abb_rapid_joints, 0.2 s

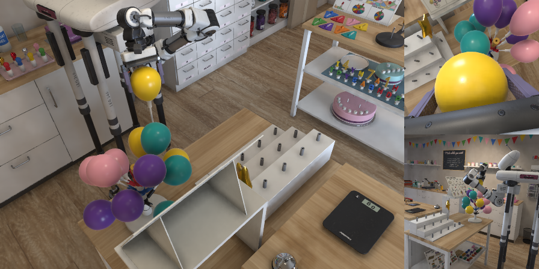R joints -34 120 47 116 64 100 106, 533 -227 1304, 34 -20 -92, -39 -92 6, 106. Torso joints 688. Base. Camera 1327 -838 2004, -48 53 -70, 77 63 -5
MoveAbsJ [-34.3,119.7,46.6,115.6,64.2,100.2,106.4], vmax, fine, tool0;
g_MoveTo 106.1;
Set_torso [687.5];
Set_base [0.0,0.0,0.0];

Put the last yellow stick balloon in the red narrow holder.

MoveAbsJ [-26.5,120.5,46.1,114.7,67.6,101.9,107.9], vmax, fine, tool0;
g_MoveTo 100.5;
Set_base [-0.1,0.1,0.0];
